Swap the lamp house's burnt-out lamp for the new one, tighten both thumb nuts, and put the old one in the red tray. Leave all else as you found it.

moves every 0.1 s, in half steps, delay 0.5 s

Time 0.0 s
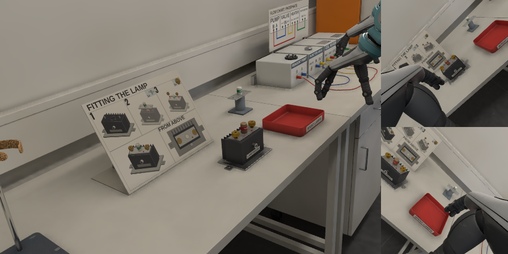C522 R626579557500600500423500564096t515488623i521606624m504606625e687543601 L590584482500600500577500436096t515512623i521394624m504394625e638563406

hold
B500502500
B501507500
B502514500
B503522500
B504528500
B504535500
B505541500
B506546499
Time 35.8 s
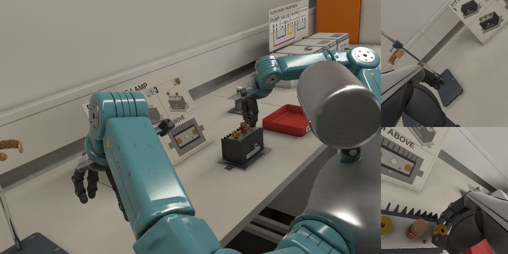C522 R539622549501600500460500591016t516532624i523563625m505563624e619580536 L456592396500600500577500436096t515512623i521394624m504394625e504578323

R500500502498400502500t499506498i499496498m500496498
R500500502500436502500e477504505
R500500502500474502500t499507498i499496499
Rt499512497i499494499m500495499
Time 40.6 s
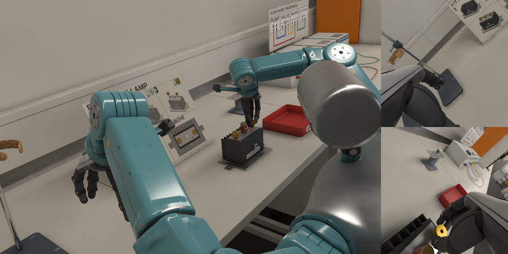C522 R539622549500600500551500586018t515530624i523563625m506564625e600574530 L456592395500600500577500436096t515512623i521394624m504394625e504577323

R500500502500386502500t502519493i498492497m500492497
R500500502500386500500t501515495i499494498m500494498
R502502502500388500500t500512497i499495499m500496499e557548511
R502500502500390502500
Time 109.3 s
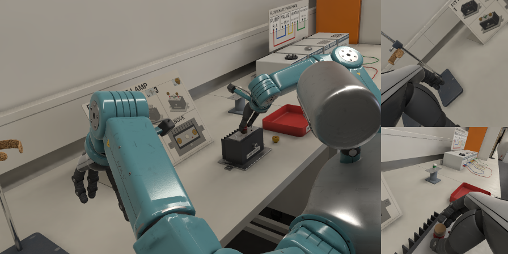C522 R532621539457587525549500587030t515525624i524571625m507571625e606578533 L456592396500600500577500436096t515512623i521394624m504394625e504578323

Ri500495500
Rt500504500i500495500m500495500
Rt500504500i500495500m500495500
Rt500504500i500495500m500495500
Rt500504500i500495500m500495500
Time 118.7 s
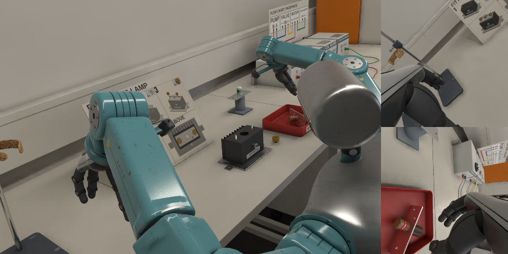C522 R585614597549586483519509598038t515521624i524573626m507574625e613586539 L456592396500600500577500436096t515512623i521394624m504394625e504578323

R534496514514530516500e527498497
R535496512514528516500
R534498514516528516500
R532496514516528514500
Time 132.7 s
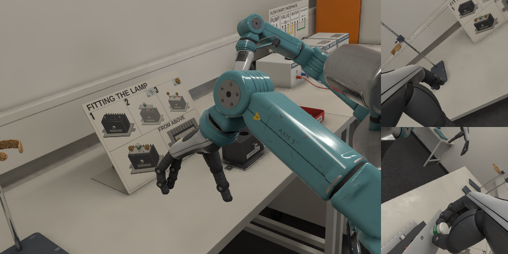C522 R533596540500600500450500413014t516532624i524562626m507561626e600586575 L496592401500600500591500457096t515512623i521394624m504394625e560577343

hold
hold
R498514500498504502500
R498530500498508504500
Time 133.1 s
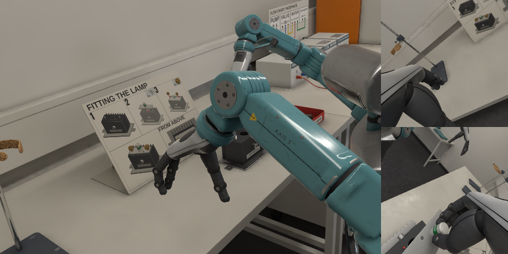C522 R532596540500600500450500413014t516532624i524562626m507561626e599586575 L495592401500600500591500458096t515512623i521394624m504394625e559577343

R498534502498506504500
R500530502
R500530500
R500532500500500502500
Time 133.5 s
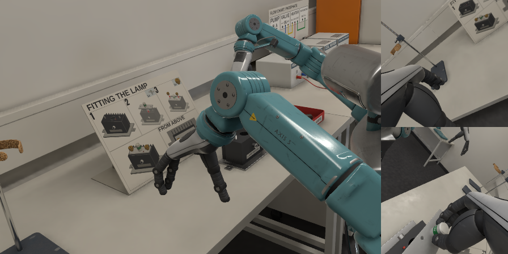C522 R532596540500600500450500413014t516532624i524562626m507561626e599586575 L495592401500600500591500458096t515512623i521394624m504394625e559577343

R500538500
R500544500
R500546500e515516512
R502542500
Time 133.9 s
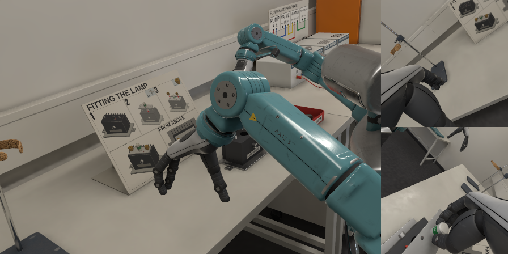C522 R531603541498600499447498415014t516532624i524562626m507561626e602590578 L495592401500600500591500458096t515512623i521394624m504394625e559577343

R502532500
R500522500
R500518500
R500516500
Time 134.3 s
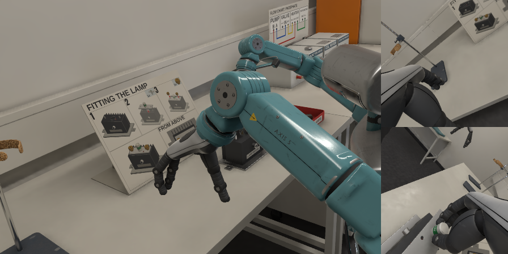C522 R531612540497600499447497415014t516532624i524562626m507561626e604595580 L495592401500600500591500458096t515512623i521394624m504394625e559577343

R500516500
R500514500
R502510500
hold
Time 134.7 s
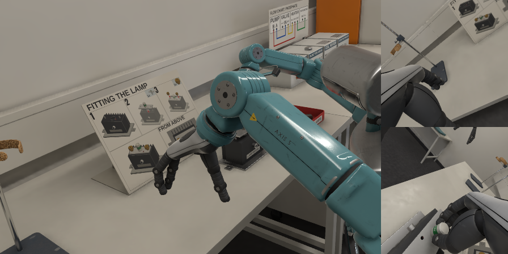C522 R531619540497600498447497415014t516532624i524562626m507561626e606597582 L495592401500600500591500458096t515512623i521394624m504394625e559578343

hold
Rt502507498i499494498
R500502502t501502499i500498499m500499499
Rt500499500i500501500m500501500
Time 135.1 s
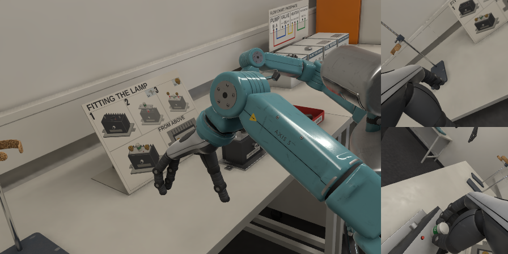C522 R531622540497600498447497415014t516532624i524562626m507561626e606599583 L495592401500600500591500458096t515512623i521394624m504394625e559578343

Rt500499500i500501500m500501500
Rt500498500i500502500m500502500
Rt500497500i500502500m500502500
Rt500494500i499505500m500507500
Rt500491501i499509500m500512500
Ri500507500m500508500
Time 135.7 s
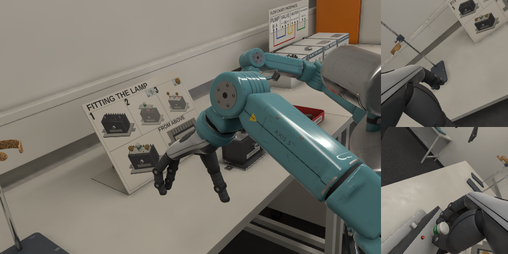C522 R531622540497600498447497415017t516531624i525564626m507562626e606599583 L495592401500600500591500458096t515512623i521394624m504394625e559578343

Rt500495500
hold
hold
hold
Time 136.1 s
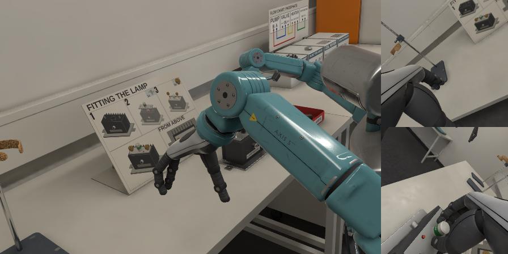C522 R531622541497600498447497415026t515527624i524568626m507568626e606599583 L495592401500600500591500458096t515512623i521394624m504394625e559578343

R500498500
R500494500500502500500
R500484500500506500500
R500472498500512500500
R502456498500520498500
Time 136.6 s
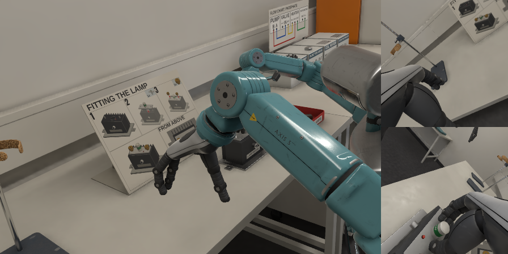C522 R531622541497600498447497415038t515520624i524574626m507574626e606599583 L495592401500600500591500458096t515512623i521394624m504394625e559578343

R504444502500528498500
R506450519500532500500
R507468541500534500500e532482504
R508488562500536500500e537492509
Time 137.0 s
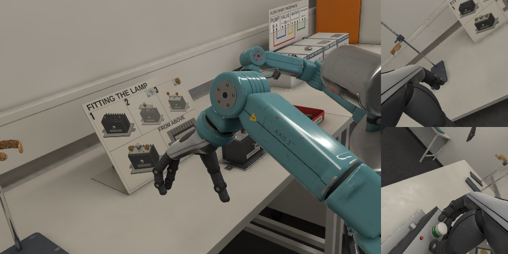C522 R531620541497600498444497417038t515520624i524574626m507574626e606599583 L495592401500600500591500458096t515512623i521394624m504394625e559578343

R508500576500538498500e539502511
R508506582500536498500e539508511
R507506584500536500500
R510504582502536500500
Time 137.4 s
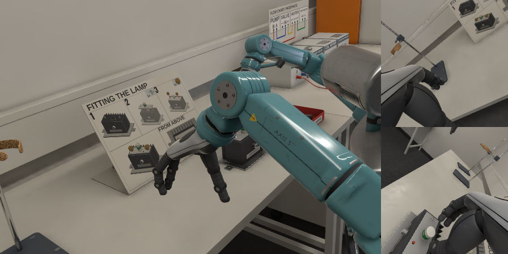C522 R532610543498600499428498430038t515520624i524574626m507574626e609594582 L495592401500600500591500458096t515512623i521394624m504394625e559578343

R510504580502536498500
R508504580500536498500
R508506580500536500500
R510506578500536500500
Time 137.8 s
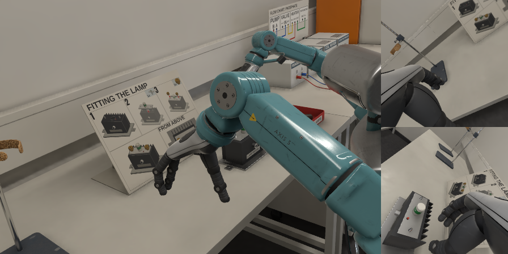C522 R534610559499600499412498452038t515520624i524574626m507574626e617593584 L495592401500600500591500458096t515512623i521394624m504394625e559577343

R510508576500534498500e518496500
R507506569500532498500e512496500
R505504559502528500500
R504506547502520500500
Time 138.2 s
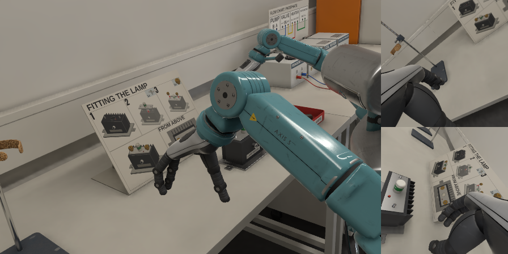C522 R536610577499600500403499478038t515520624i524574626m507574626e622595585 L495592401500600500591500458096t515512623i521394624m504394625e559577343

R504504535500514500500
R501502522500510500500
R500500512
R499500506
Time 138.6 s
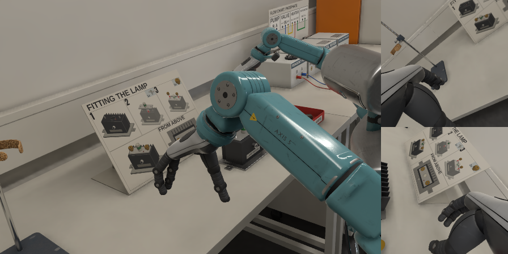C522 R538612593500600499400500502038t515520624i524574626m507574626e625595586 L495592401500600500591500458096t515512623i521394624m504394625e559577343

hold
R500500500
hold
R500500500500502500500 B500501499
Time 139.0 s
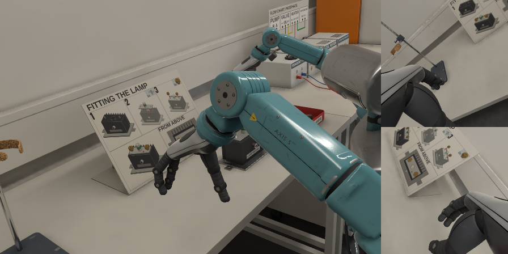C522 R538612599500600500401500512038t515520624i524574626m507574626e626596586 L495592401500600500591500458096t515512623i521394624m504394625e559577343

B501507495
B502519487
B502534477
B503545469
B504553464
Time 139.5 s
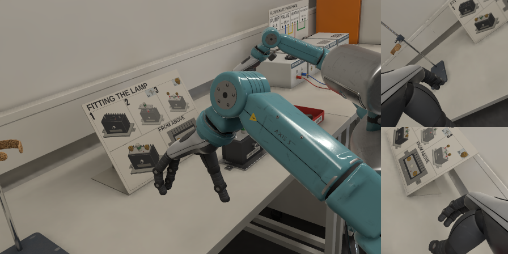C522 R538612600500600500401500512038t515520624i524574626m507574626e625596586 L495592401500600500591500458096t515512623i521394624m504394625e559577343

R500500500 B505558461
B506559460
B505556461
B504550465
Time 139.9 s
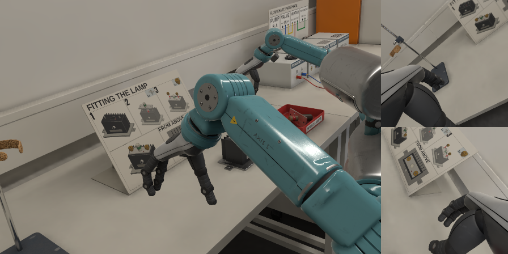C522 R541613596500600500402500518038t515520624i524574626m507574626e627596579 L488592399500600500588500453096t515512623i521394624m504394625e551577339

B503541471
B503530479
B502516489
hold
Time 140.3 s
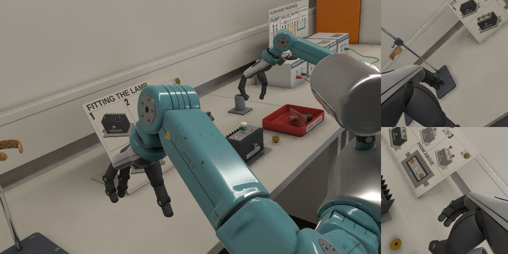C522 R546612583500600500405500530038t515520624i524574626m507574626e630596558 L469592395500600500582500443096t515512623i521394624m504394625e526577328

hold
hold
hold
hold
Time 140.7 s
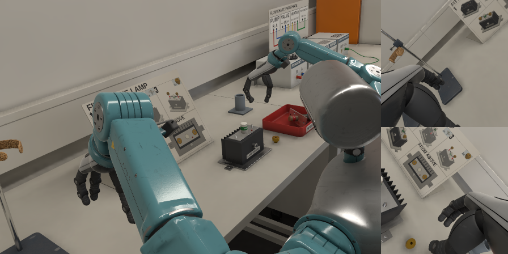C522 R549612576500600500407500538038t515520624i524574626m507574626e630596541 L457592394500600500577500436096t515512623i521394624m504394625e506577322

hold
R500518500
R500538500
R500562500
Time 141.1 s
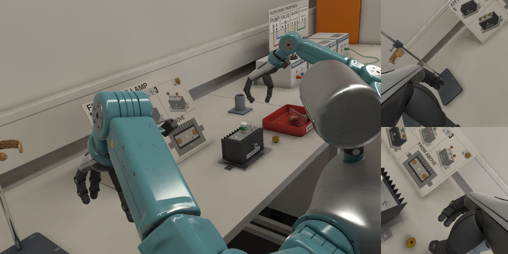C522 R550612576500600500407500538038t515520624i524574626m507574626e630596541 L457592395500600500577500436096t515512623i521394624m504394625e505577322

R500574500500498500500
R498574498
R496564498
R496546498
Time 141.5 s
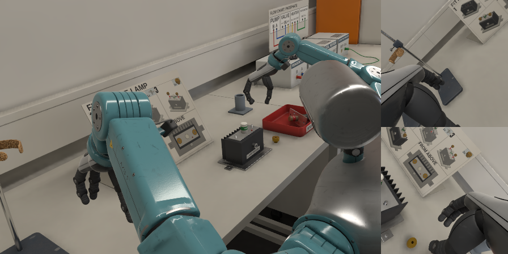C522 R549615576500600500407500538038t515520624i524574626m507574626e631597541 L457592394500600500577500436096t515512623i521394624m504394625e505577322

R498530498
R498514498
hold
hold
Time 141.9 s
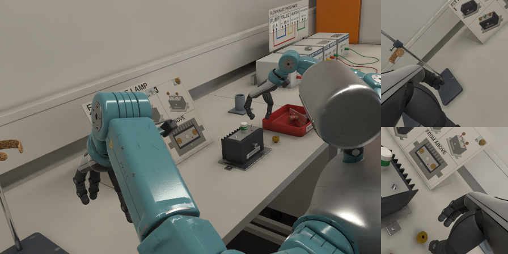C522 R549628576500600500407500537038t515520624i524574626m507574626e635603541 L457592395500600500577500436096t515512623i521394624m504394625e505577322

R498518498
R499534496
R499536496e508504499
R500530498t500502500i499499500m499499500
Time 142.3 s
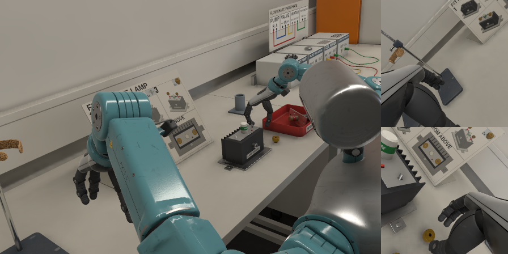C522 R549635575500600500407500537038t515520624i524574626m507574626e636605541 L457592395500600500577500436096t515512623i521394624m504394625e505577322

R500526500i500498500m500498500
R502524500t500501500
R500514500i500499500
R500504500
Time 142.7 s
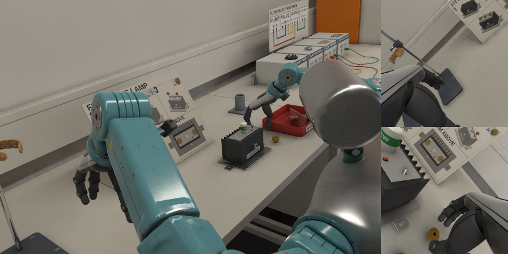C522 R548640575500600500407500537038t515520624i524574626m507574626e637607541 L457592395500600500577500436096t515512623i521394624m504394625e505577322

hold
hold
Rt500504500i500494500m500494500
hold
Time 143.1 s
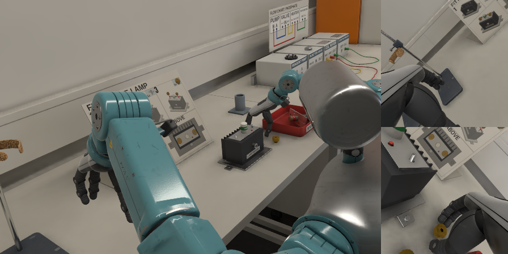C522 R549645575500600500407500537035t515522624i524572626m507572626e638608541 L457592395500600500577500436096t515512623i521394624m504394625e505578322

Rt500504500i500494500m500494500
Rt500504500i500494500m500494500
Rt499504500i500494500m500494500
Rt499504500i500494499m500494499
Rt500501500i500498499m499498499
Rt501506498i499497499m499497498
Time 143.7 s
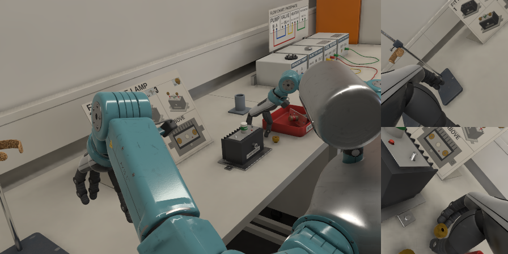C522 R548645575500600500407500537028t516524624i524567626m507567626e638608541 L457592395500600500577500436096t515512623i521394624m504394625e505578322

Rt501511497i499496499m499496498
Rt501514496i499494498m500494497
Rm500494498
Ri499493498
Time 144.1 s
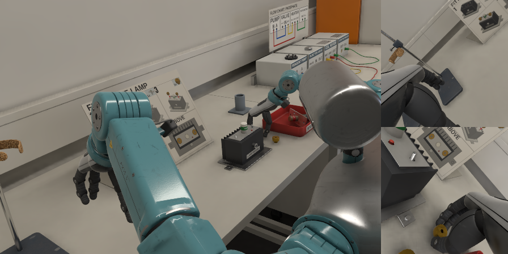C522 R548645575500600500407500537019t515527625i524561626m507562626e638608541 L457592395500600500577500436096t515512623i521394624m504394625e505578322

hold
Rm500493497
hold
R500492500500496500500
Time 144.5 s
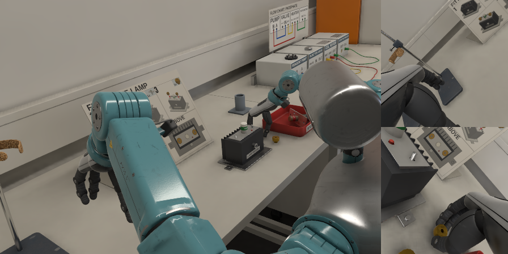C522 R548645575500600500407500537017t515529624i524561625m506561625e638608541 L457592395500600500577500436096t515512623i521394624m504394625e505578322

R500480500500492500500
R500462500500486500500
R500446500500478500500
R500430502500470500500
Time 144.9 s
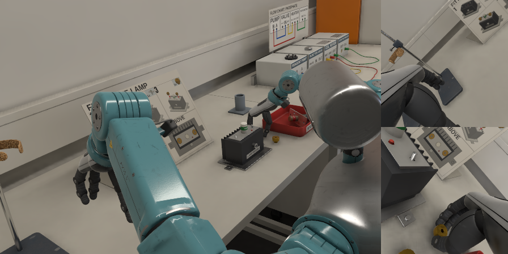C522 R548645575500600500407500537017t515529624i524561625m506561625e638608541 L457592395500600500577500436096t515512623i521394624m504394625e505578322

R500420502500466500500
R498418500500464500500
R495418495500464500500e453464502
R492428487500464498500e452462496
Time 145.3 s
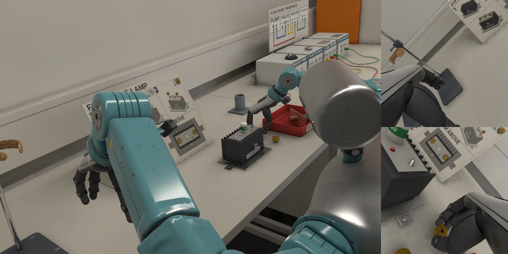C522 R549641575500600500405500531017t515529624i524560625m507561625e637607541 L457592395500600500577500436096t515512623i521394624m504394625e505578322

R489442476500464498500e456468494
R482460463500466500500
R474474452500466500500
R467482441500464500500
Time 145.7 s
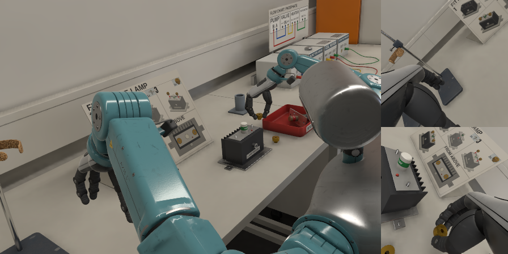C522 R548625575499600500400500508017t515529624i524560625m507561625e630602542 L457592395500600500577500436096t515512623i521394624m504394625e505578322

R460492432500464500500
R457500428500464500500
R455502428500464500500e467492494
R457500426500464500500
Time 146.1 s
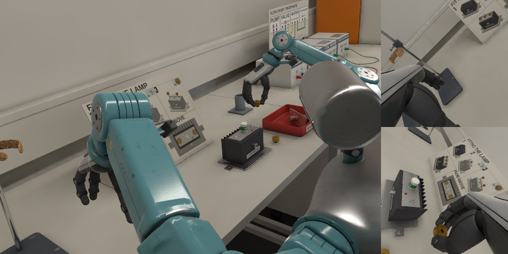C522 R546613570500600500402500481017t515529624i524560625m507561625e621596541 L457592395500600500577500436096t515512623i521394624m504394625e505578322

R460500422500464500500
R461506426500466500500
R464506437498470500500
R472506452498474500500
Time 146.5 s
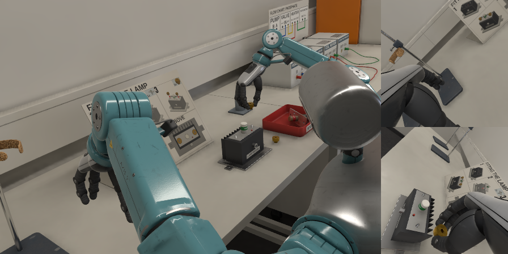C522 R538610556500600500411500455017t515529624i524560625m507561625e614595541 L457592395500600500577500436096t515512623i521394624m504394625e505578322

R482510467500482500500
R489518478500488500500
R494522485
R495524491
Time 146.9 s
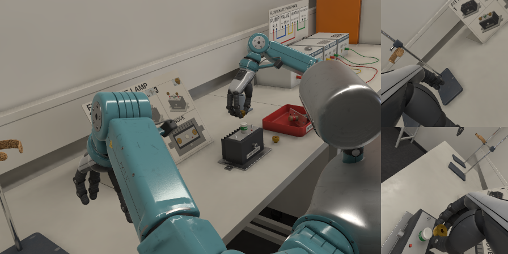C522 R529611540500600501425500433017t515529624i524560625m507561625e605593540 L457592395500600500577500436096t515512623i521394624m504394625e505577322

R499524496e512504504
R500518498e508504503
Rt502513497i498493498m499494498e502504502
hold
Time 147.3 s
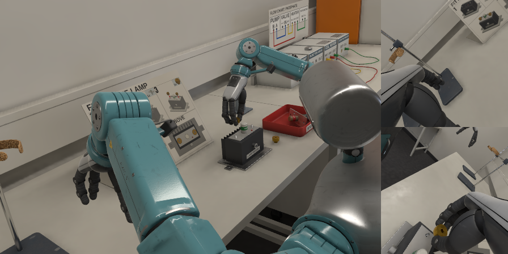C522 R524613532500600500436500423017t515529624i524560625m507561625e599595539 L457592395500600500577500436096t515512623i521394624m504394625e505577322

hold
hold
hold
R498510500
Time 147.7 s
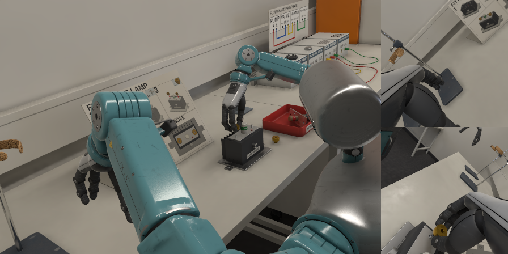C522 R524618530500600500437500423017t515529624i524560625m507561625e601596540 L457592395500600500577500436096t515512623i521394624m504394625e505577322

R498518500
R498518500
R500514500
R500512500
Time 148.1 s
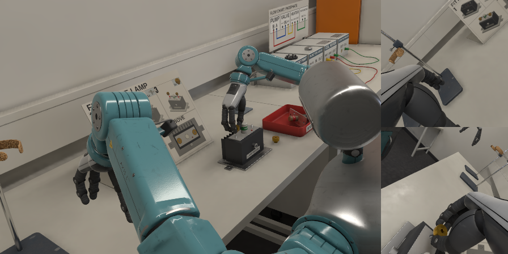C522 R524618530500600500437500423017t516529624i524561626m506561625e601597540 L457592395500600500577500436096t515512623i521394624m504394625e505578322

R498510500500506500500
R498506500500546500500
R498504502500588500500e572484507
R500504502500608500500t500513496m500496498
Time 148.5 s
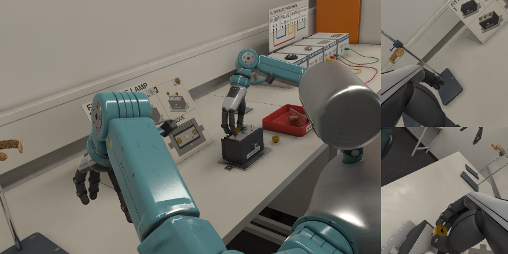C522 R523621530500600500436500423017t516529624i524561626m506561625e601598540 L457592395500600500577500436096t515512623i521394624m504394625e505578322

R500504502500612500500
R498506502500610500500
R498504502500608502500e508456485
R500504502500608502500
